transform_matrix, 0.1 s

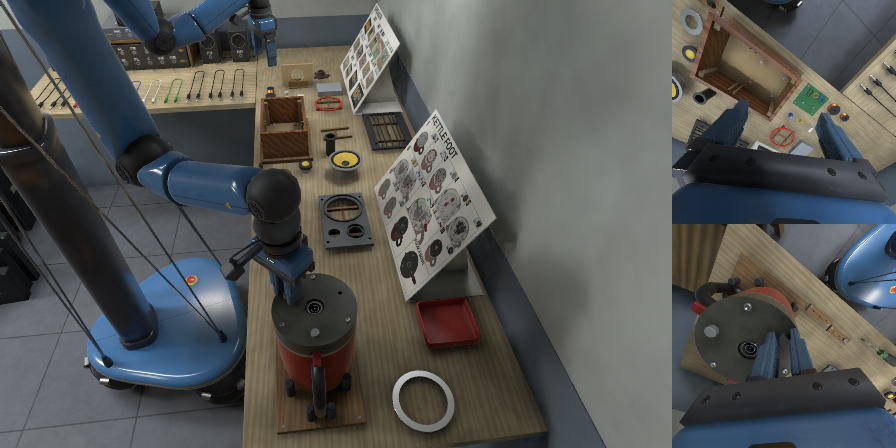R 319 -574 233, 0 0 -100, -50 86 0, 19. L 521 309 271, 0 0 -100, -16 99 0, 94. Base. Camera 234 -1017 841, 26 66 -70, 93 -37 0
right matrix: -0.864 -0.504 0.003 0.319 -0.504 0.864 0.000 -0.574 -0.002 -0.001 -1.000 0.233; gripper: 0.019
left matrix: -0.987 -0.159 -0.001 0.521 -0.159 0.987 0.000 0.309 0.001 0.000 -1.000 0.271; gripper: 0.094
base: 0.000 0.000 0.000

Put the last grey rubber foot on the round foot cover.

right matrix: -0.864 -0.504 0.003 0.319 -0.504 0.864 0.000 -0.574 -0.003 -0.001 -1.000 0.245
left matrix: -0.987 -0.159 -0.001 0.521 -0.159 0.987 -0.001 0.309 0.001 0.000 -1.000 0.270
